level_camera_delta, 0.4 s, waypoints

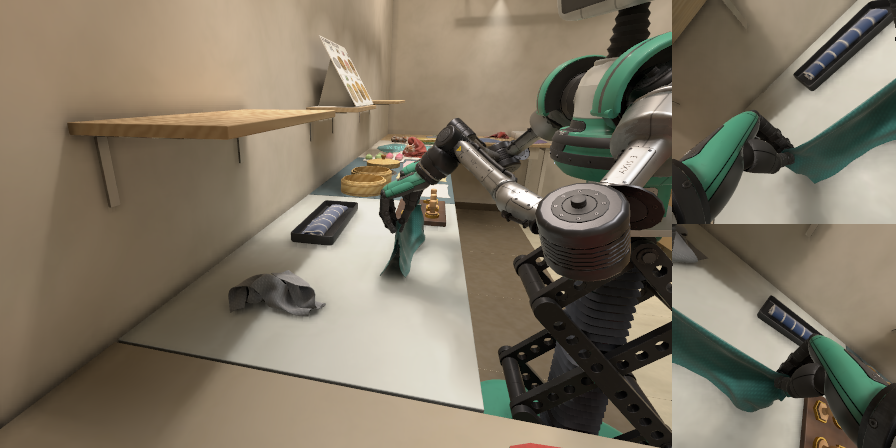R 211 283 1007, -4 100 1, -95 -5 31, 0, tips 14 39 126, 19 52 126, 3 50 126, -12 47 122, -27 49 109. L 138 283 803, -5 100 2, 93 5 -37, 0, tips 15 -38 126, 22 -52 126, 5 -50 127, -13 -47 122, -28 -49 109. Base. Camera 406, 0 33 94, 100 0 0

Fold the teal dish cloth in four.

R502463500501500501500t503525490i501485494m501493497r500500500l500500500 L503463499500500501500t502474490i498512495m500509496r500500500l500500500 B500500500
